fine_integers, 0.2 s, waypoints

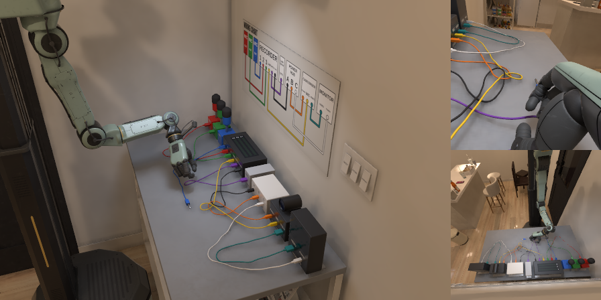R 545 -92 856, 40 -23 -89, -42 -91 4, 12, tips 22 34 129, 24 79 131, 8 52 90, -13 49 80. Base. Camera 211 -1566 1894, 26 81 -52, 95 -32 -1
54464,-9202,85601,28560,-6158,6725,1184,2249,3445,12895,2351,7858,13071,811,5221,8956,-1345,4852,7962,0,0,0

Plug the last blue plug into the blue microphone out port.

53674,-10511,85286,27994,-7711,6418,1204,2258,3423,12898,2352,7864,13067,810,5222,8967,-1343,4842,7944,1,1,1
